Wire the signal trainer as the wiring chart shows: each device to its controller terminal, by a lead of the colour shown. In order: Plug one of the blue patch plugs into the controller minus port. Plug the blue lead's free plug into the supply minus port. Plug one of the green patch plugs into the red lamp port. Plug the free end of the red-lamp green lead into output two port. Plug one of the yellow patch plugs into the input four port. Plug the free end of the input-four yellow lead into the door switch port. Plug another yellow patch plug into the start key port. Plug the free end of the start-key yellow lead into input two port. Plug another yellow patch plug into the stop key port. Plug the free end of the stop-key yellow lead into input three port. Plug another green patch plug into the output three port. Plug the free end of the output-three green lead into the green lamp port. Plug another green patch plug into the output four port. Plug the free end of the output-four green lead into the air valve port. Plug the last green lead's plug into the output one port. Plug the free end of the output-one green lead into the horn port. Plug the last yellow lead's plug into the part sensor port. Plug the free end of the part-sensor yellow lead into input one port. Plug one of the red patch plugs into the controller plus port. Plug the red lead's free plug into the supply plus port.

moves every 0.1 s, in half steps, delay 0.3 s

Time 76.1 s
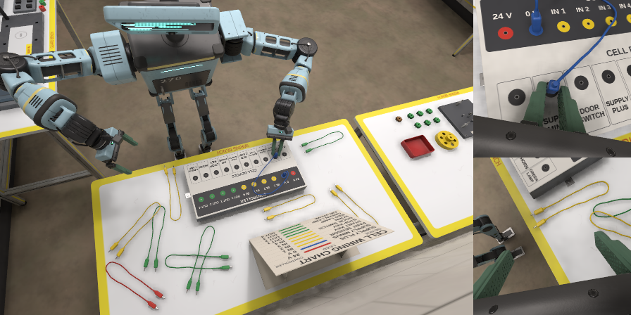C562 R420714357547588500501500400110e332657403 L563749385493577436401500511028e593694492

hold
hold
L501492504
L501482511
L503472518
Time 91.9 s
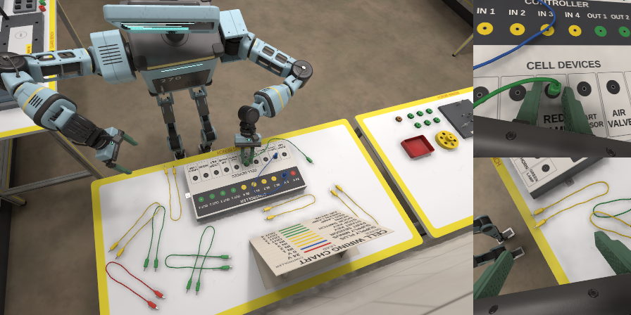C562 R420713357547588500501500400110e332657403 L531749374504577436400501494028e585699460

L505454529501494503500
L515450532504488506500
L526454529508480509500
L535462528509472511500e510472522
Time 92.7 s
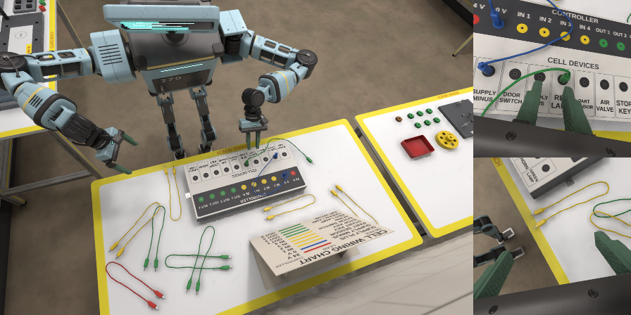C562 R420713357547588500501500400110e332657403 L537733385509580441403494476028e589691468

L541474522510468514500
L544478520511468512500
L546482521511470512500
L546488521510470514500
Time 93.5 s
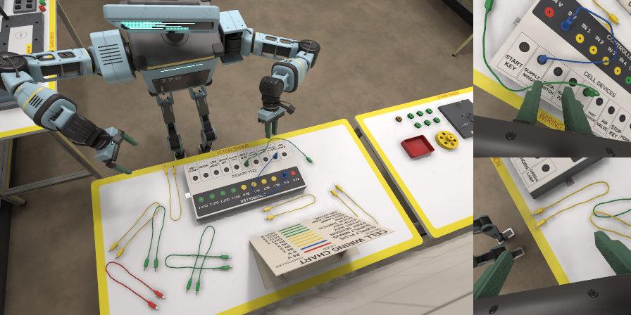C562 R420714357547588500501500400110e332657403 L557722395514591461429482432028e592685479

L547498517510470514500
L546500519510470514500
L549500518510468514500
L549500518509468511500e502492513
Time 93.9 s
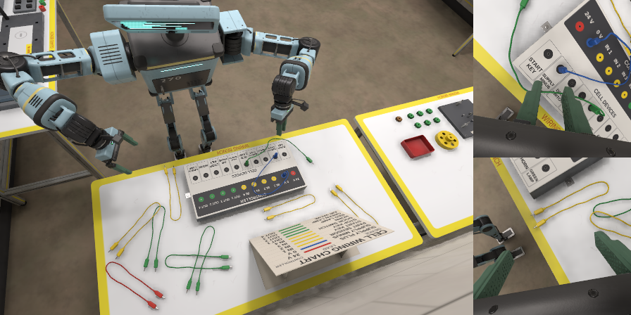C562 R420714357547588500501500400110e332657403 L567721399513595472449482416028e593684483

L549502518509470511500
L549500518510470514500
L547498517510470514500
L547500517508468513500
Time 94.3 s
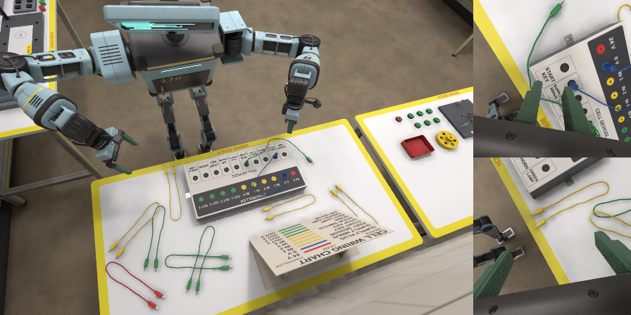C562 R419714357547588501501500400110e332658403 L578722403509598482472485405028e593684486

L549502518508468513500
L547502517511470512500
L543500516509474511500
L538500512507476511500
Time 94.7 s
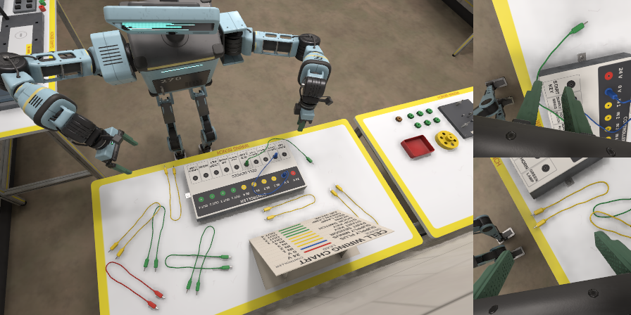C562 R420714357547588500501500400110e332658403 L587721406502599489493489401028e593684487

L532500510508478509500
L525500508506484506500
L519500506505488504500
L515500505503490503500
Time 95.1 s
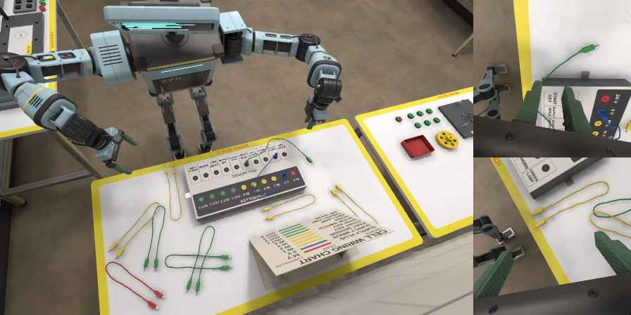C562 R420714357547588500501500400110e332658403 L596721409495600495514496401028e593684487

hold
hold
hold
L501502498497496501500
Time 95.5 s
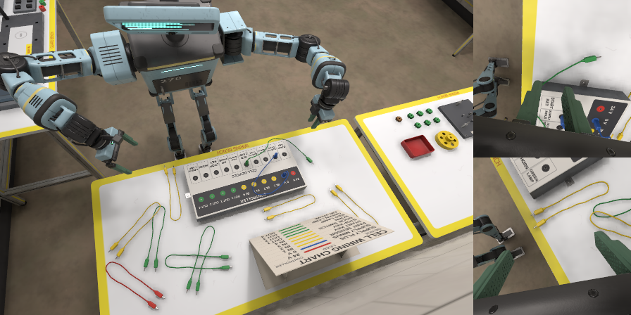C562 R420714357547588500501500400110e332658403 L600721410492600498523500403028e593684486

L501504496495490503500
L500506494495486503500
L500506494493482502500
L501508492491478503500
L501508492488476505500
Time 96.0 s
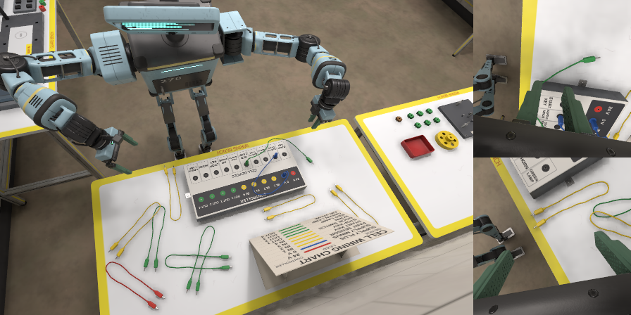C562 R420714357547588500501500400110e332658403 L600722410491600496526499403028e593684486

L501510490487472506500
L502512488487470506500
L502512488486468506500
L501510490486468506500
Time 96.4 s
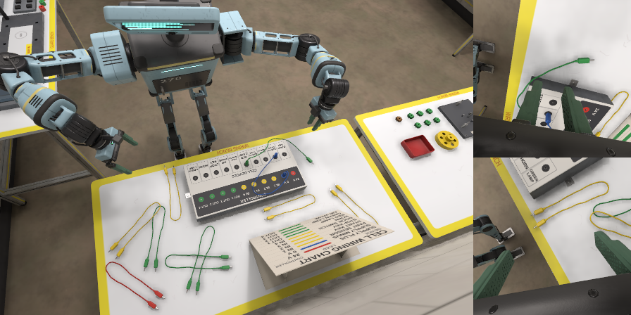C562 R420714357547588500501500400110e332658403 L600724408490599487543492410028e593686490

L503510490486468506500
L504510489486470506500
L504510489486470506500
L502510488485468508500
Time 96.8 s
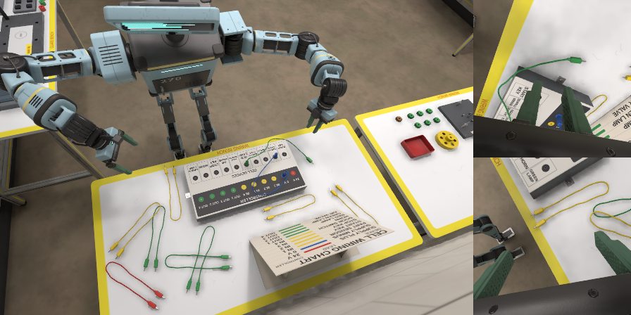C562 R420714357547588500501500400110e332658403 L601726406490596476562487423028e594686494

L504512489485468508500
L504510489486468506500
L503512490487468506500
L504510489487470506500
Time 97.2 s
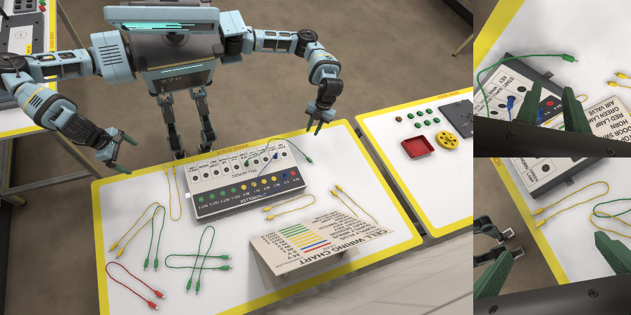C562 R420714357547588500501500400110e332658403 L601728403492593463579483441028e593687499

L504510489486470506500
L505510491486468506500
L505510491486468506500
L506512489486468506500
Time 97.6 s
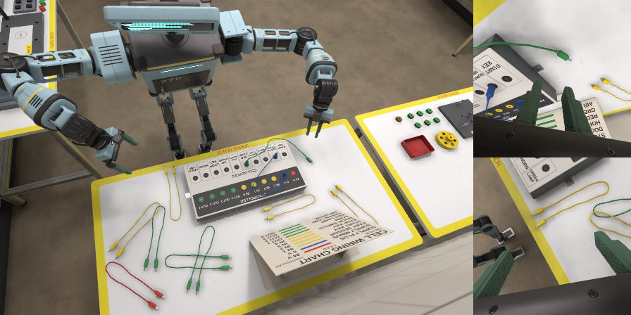C562 R420714357547588500501500400110e332658403 L602731400499587452593483466028e593688504

L506512489486468506500
L505512491487470506500
L505512491487470506500
L505514491486468506500
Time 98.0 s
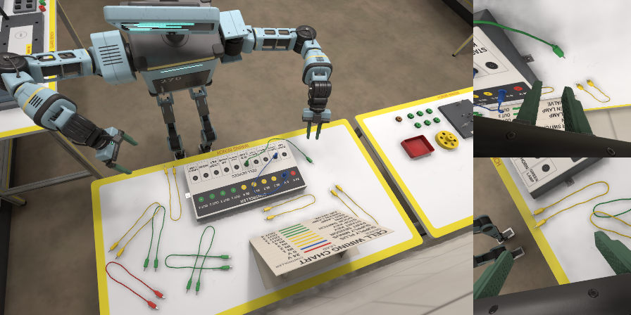C562 R420714357547588500501500400110e332658403 L603733398506582444598484488028e593688506

L505514491486468506500
L505514491486468506500
L505518491486468506500e500498494
L504520493487470506500
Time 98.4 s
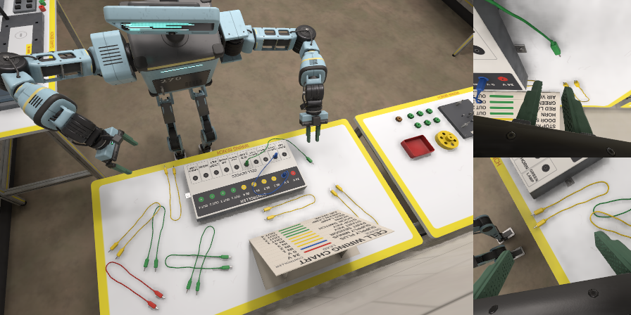C562 R420714357547588500501500400110e332658403 L604736396517577438599489513028e593689507

L502530492490474505500
L501544496492478504500
L499546496493486502500
L496548499
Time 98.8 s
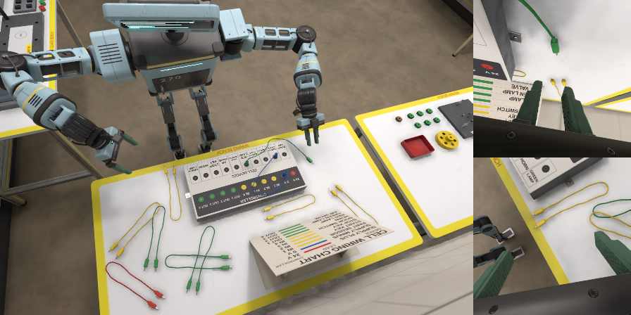C562 R420713357547588500501500400110e332656403 L606739394528571436593497537028e593689506

L498542499
L498532499
L498516499
hold
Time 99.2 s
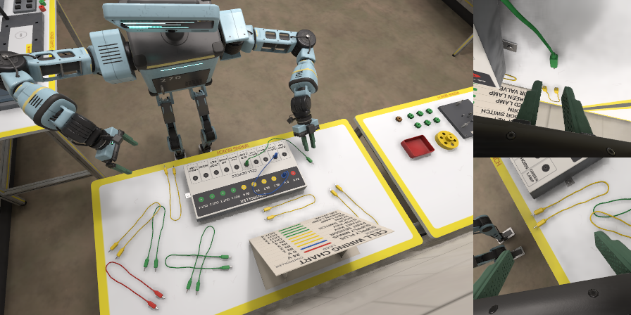C562 R420714357547588500501500400110e332656403 L605750394534569436589500547028e593693503

hold
L504506495
L506514489
L507520483502500501500
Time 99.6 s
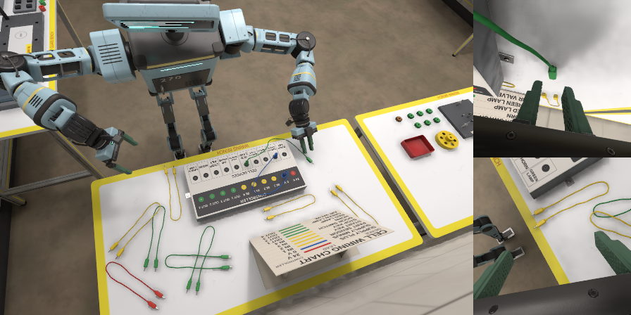C562 R420714357547588500501500400110e332656403 L605753394533569436589500546028e593694502

L511522480
L508524482500498500500
L507522485
L506516487
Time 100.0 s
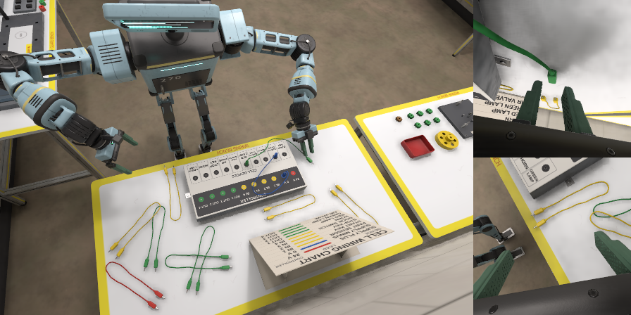C562 R420714357547588500501500400110e332656403 L606757391533570437589500546028e593695500

L507512490
L504510493
L503506497
L501502498
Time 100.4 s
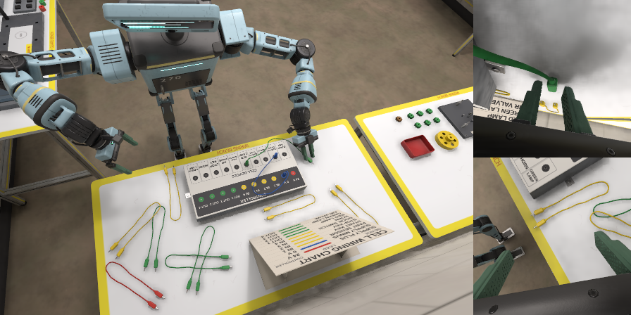C562 R420714357547588500501500400110e332656403 L608761388534570437588500547028e593698496

hold
L500500500500500500472
hold
hold
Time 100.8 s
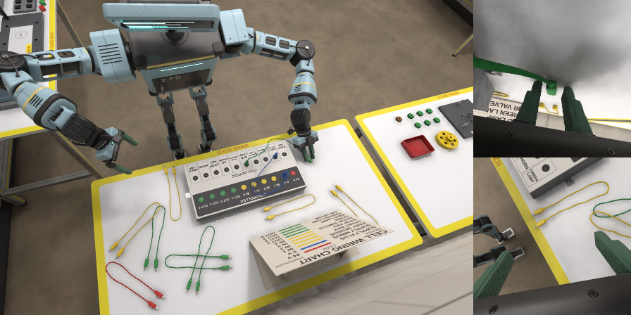C562 R420714357547588500501500400110e332656403 L609762387534570437588500547028e592699494

hold
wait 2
L499486502
L499470504
L501454504
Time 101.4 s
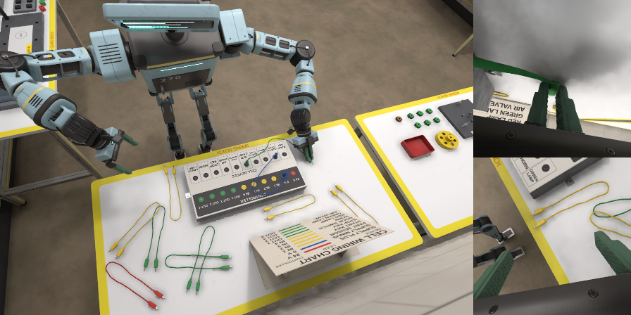C562 R420714357547588500501500400110e332656403 L609762387534570437588500547012e592699494

L502446507
L499434508502504501500
L497428510504508501500
L489434507506518500500
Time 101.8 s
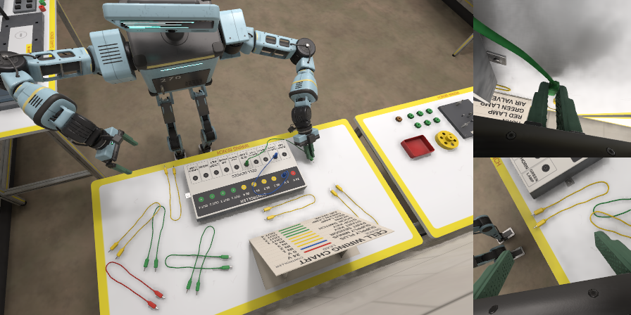C562 R420714357547588500501500400110e332656403 L609755388534570437588500547012e593696497

L481444507511528499500
L477452505513532498500
L477460505513532498500
L478468503513532500500
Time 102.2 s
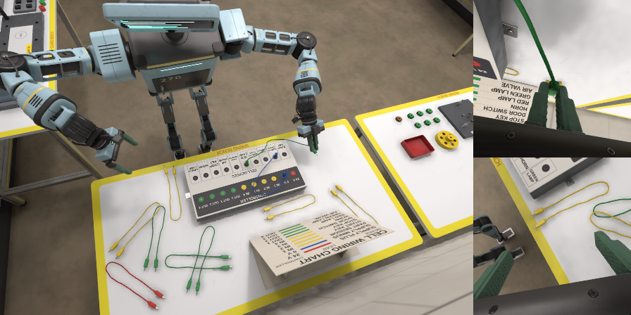C562 R420714357547588500501500400110e332656403 L607742390530571436591499541012e593692501

L478470503513534500500
L477472505513534498500
L477472505513534498500
L475472505513534500500
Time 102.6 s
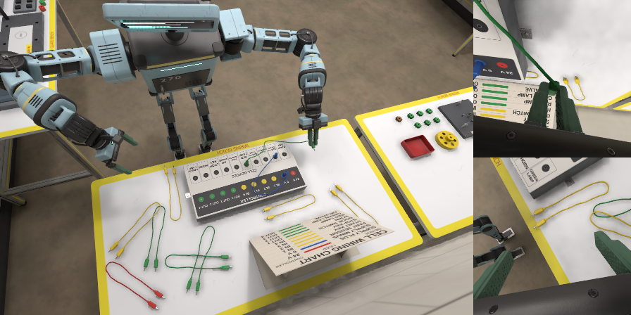C562 R420714357547588500501500400110e332656403 L603733391515577438598495518012e593689502

L475472505513532500500e502488482
L477472507513532498500
L479474508513534498500
L477476505513534498500
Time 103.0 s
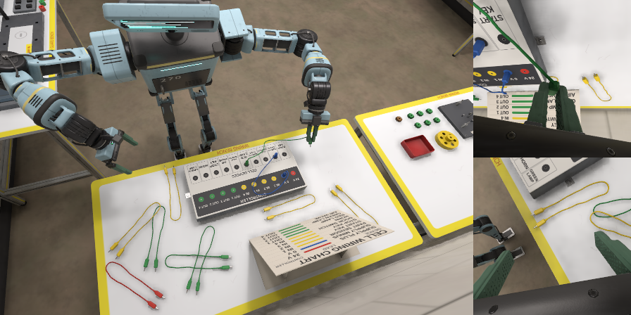C562 R420714357547588500501500400110e332656403 L597726392501583444599493491012e593688499

L476476503513532498500
L475476505514532496500
L474476502512532495500
L473480500511532493500
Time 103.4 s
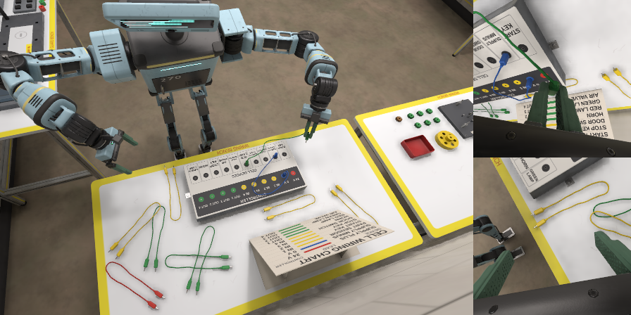C562 R420714357547588500501500400110e332656402 L592720393489588454594494466012e593686494

L471482499511532493500
L472484497509534492500
L470486495509534490500
L468486494508532488500
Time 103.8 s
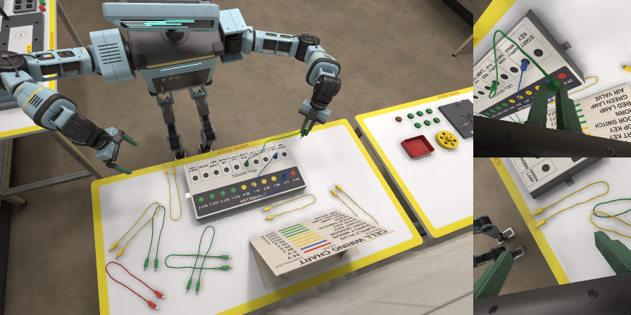C562 R420714357547588500501500400110e332656403 L587716394483592466583495444012e593685487

L466486493506532487500
L465490491506532487500e494486467
Re500502500 L466492487506532487500
L466492487504532487500e490490465
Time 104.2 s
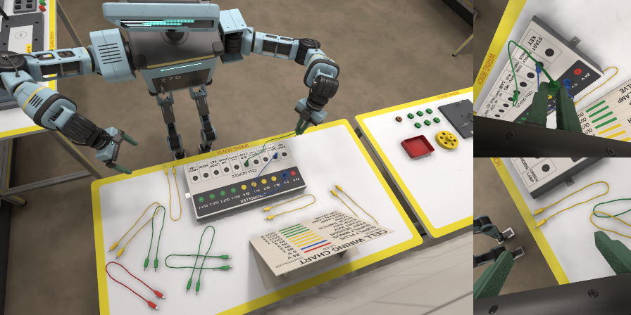C562 R420714357547588500501500400110e332656403 L580712393482596476565494424012e592684479

L463490484502532486500
L463502484504532487500
L464496482502532486500
L463496484503530484500
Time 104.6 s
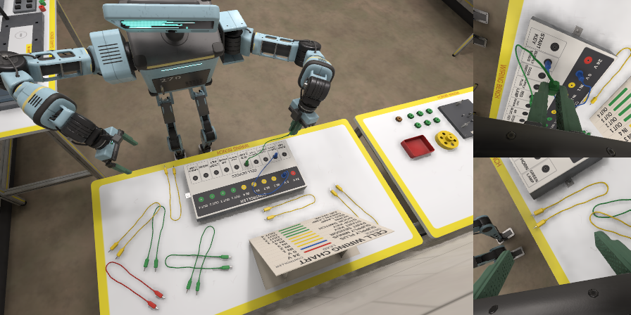C562 R420713357547588500501500400110e332656403 L573709391487598484544491411012e590681472

L467496485501528484500
L480498489501518492500
hold
L500500500
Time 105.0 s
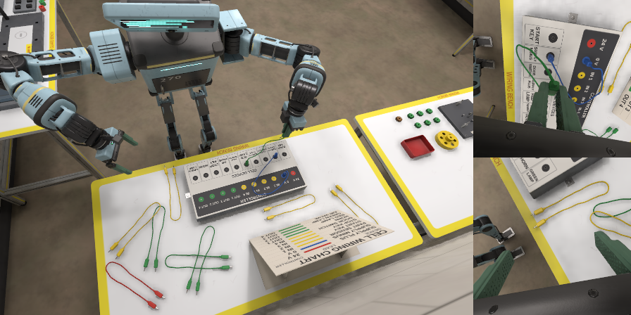C562 R420714357547588500501500400110e332656403 L563709387496599489518490402012e587679462

L499500502500500500500
Re499512502 L496500499501502498500e499508496
L485498493500514494500
L471496486502526488500
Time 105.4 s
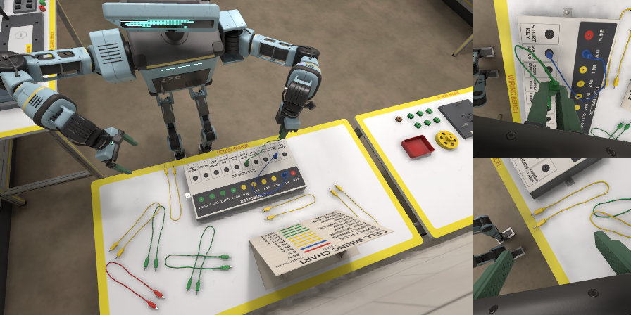C562 R420714357547588500501500400110e332656403 L562709386498599489512489401012e586679461

L464490482501530484500
L462498481503532484500e481482469
Re501500498 L464498480503532484500e481474473
L464500480500532485500
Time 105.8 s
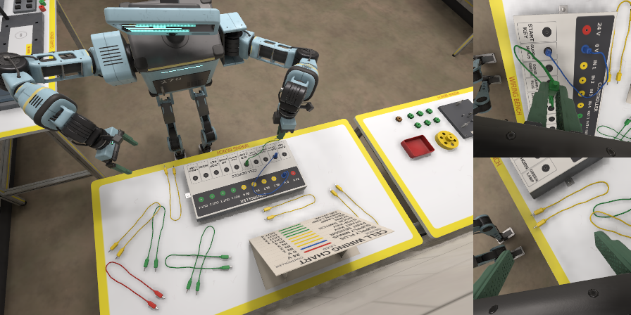C562 R420713357547588500501500400110e332658403 L559708384501599489501489401012e585680458

L464504482500532485500
L463492478496532486500
L466504476496532486500
L464506474496532486500
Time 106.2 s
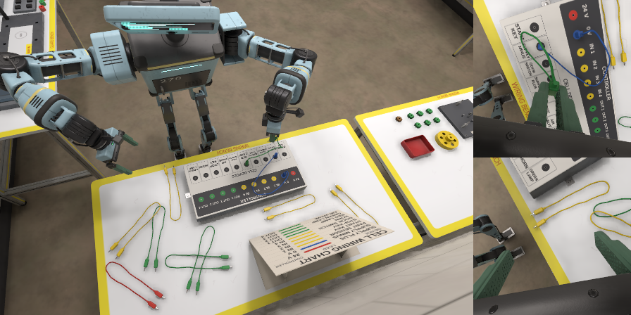C562 R420714357547588500501500400110e332658403 L550708380512599489473493404012e579675450

L463508471496532486500
L463508471494532487500
L463510471491532489500
L465512470491532489500
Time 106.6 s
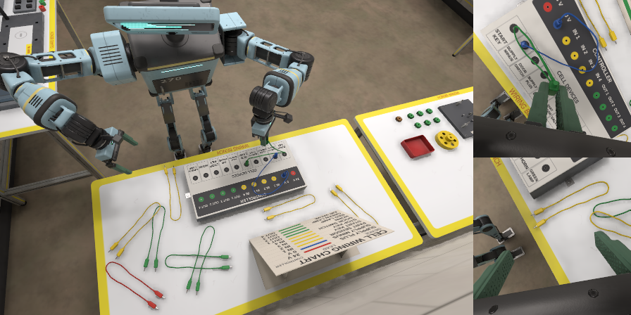C562 R420713357547588500501500400110e332658403 L543709375518597483453494412012e576674445

L464518468488532490500
L463520465488532490500
L465522466486532491500e489504488
Re500500500 L465522464485532493500
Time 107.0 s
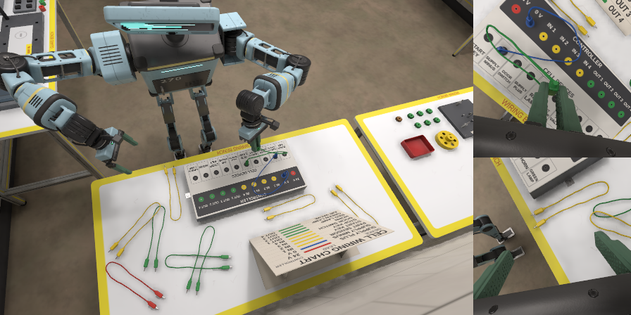C562 R420714357547588500501500400110e332658403 L535711369522594473432495427012e573675440

L465522464485530493500
L465528466486530491500
L463516465483532493500
L463524465485532493500e494512492
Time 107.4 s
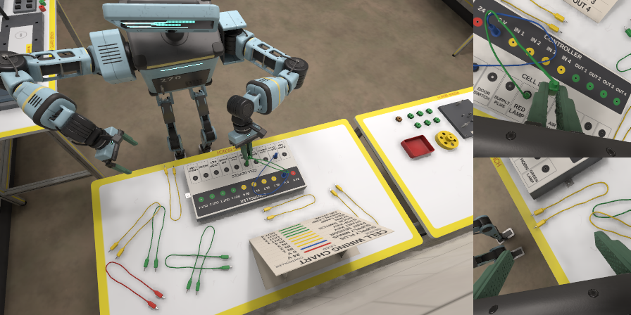C562 R420713357547588500501500400110e332657403 L527715361520589459416493446012e570677438

L463524465485532493500
L463524465485532493500
L463526465483530493500
L463530465485530493500
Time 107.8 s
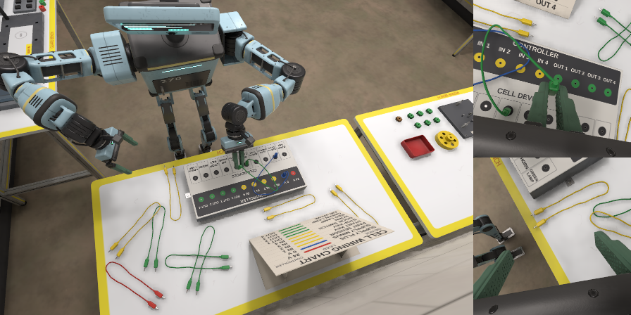C562 R420714357547588500501500400110e332658403 L519721354513583446406494468012e568681435

L464536468487528494500
L469542471489524494500
L478548476493514496500
L488552484496506499500
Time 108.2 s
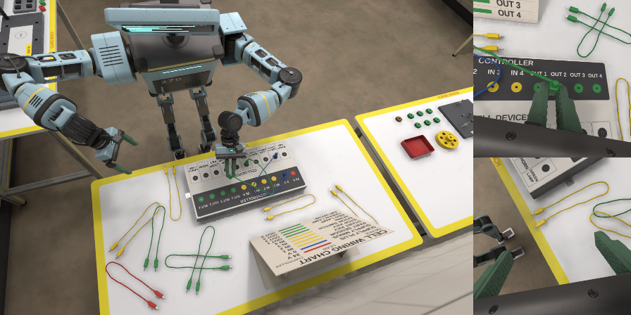C562 R420713357547588500501500400110e332658403 L510727346504576435400497491012e566685433

L493546489
L498536493
L499522496
L499514497
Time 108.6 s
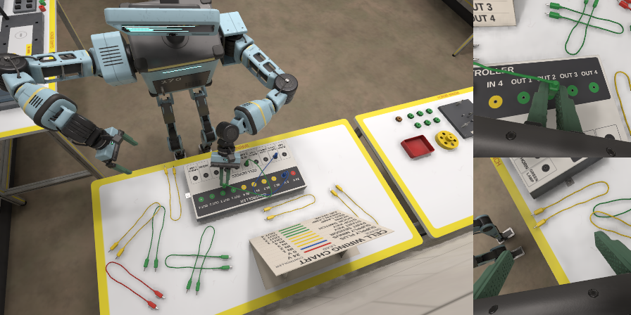C562 R420714357547588500501500400110e332658403 L505737341498572431400500503012e564692430

L498506499
hold
L500500500
hold
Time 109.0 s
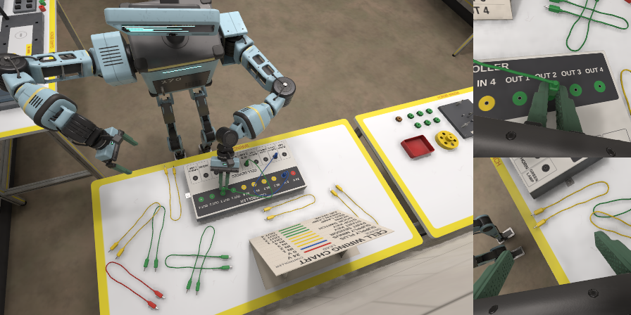C562 R420714357547588500501500400110e332658403 L505742339498572430400500503012e563695430

hold
L501504498
L499506497
L499508497
L500508500
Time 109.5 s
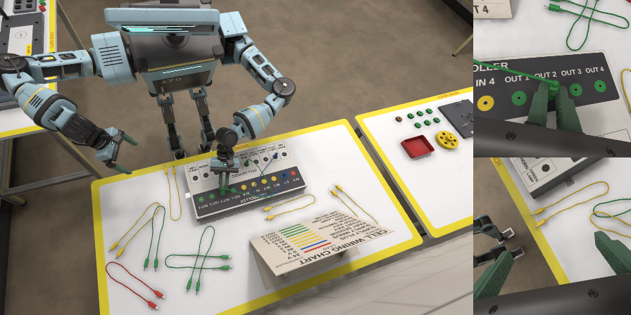C562 R420714357547588500501500400110e332658403 L505743339498572430400500503012e562695430

L500506500
L500506500
L500506500
L500506500
